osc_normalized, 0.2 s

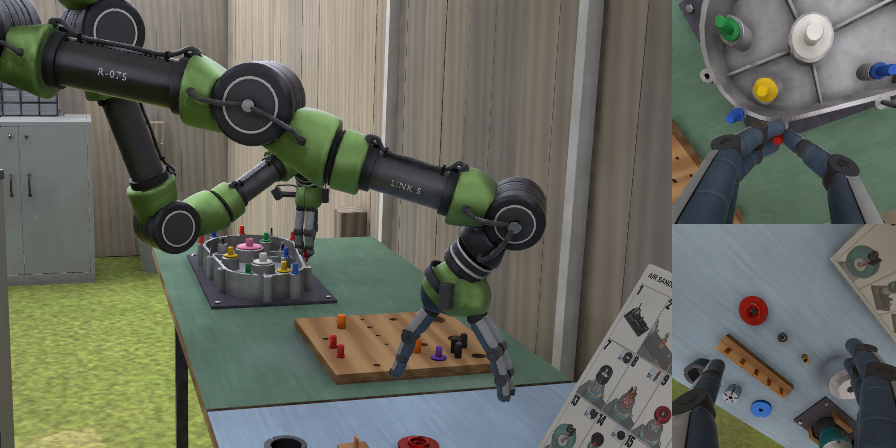R 707 -236 134, 0 -1 -100, 94 -34 0, 126, tips 0 -75 146, 12 74 147, -12 74 147. L 408 581 105, -2 -7 -100, 13 99 -7, 0, tips 0 7 145, 12 -7 146, -12 -12 147. Base. Camera 668 -1392 567, -10 97 -20, 99 11 3

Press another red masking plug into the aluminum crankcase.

[0.000, 0.000, 0.000, 0.000, 0.000, 0.000, -1.00, 0.000, 0.000, 0.000, 0.000, 0.000, 0.000, 0.000, 0.000, 0.000, 0.004, 0.002, -0.012, -0.020, -0.022, 0.000, 1.00, 0.000, 0.000, 0.000, 0.000, 0.000, 0.000, 0.000, 0.000, 0.000, 0.000, 0.000, 0.000]
